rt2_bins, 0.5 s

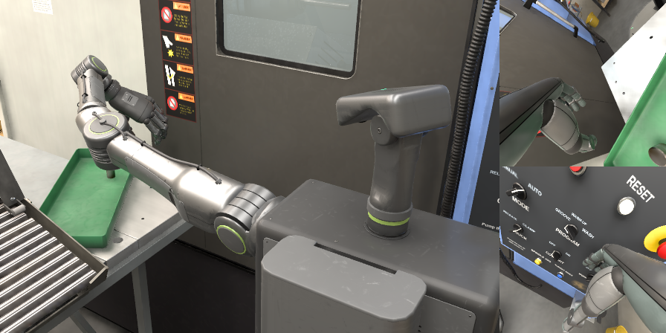R 337 -365 1290, 0 0 -100, 100 0 0, 114, tips 18 -13 147, 25 124 148, 5 125 149, -15 125 145, -33 123 122. L 437 873 1079, 41 16 -90, -28 96 4, 66, tips 18 -14 148, 25 -98 149, 4 -97 149, -15 -98 145, -33 -100 130. Camera -669 -224 1754, 75 49 -45, 55 -84 0

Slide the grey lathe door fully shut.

0 128 128 128 128 128 128 0 128 128 128 128 128 128 128 128 128 128 128 128 128 128 128 127 152 101 119 132 170 107 128 128 128 128 128 128 128 128 128 128 128 128 128 128 128
